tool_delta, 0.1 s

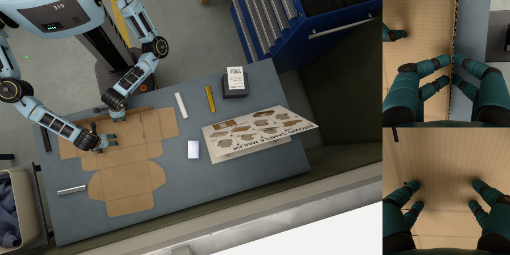R -421 1092 60, 0 100 1, 96 0 28, 76, tips 19 -46 131, 19 46 131, -19 45 131, -19 -46 131. L -349 1032 196, -23 97 -8, -24 3 97, 1, tips 19 16 129, 19 -1 125, -19 -2 125, -19 15 129. Base. Camera 1110, 0 99 13, 100 0 0

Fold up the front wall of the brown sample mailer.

R501499505500500500498t500499500i500496500m500500500r500500500 L500484500497500498499t500500497i500499497m500500497r500500498 B500500500
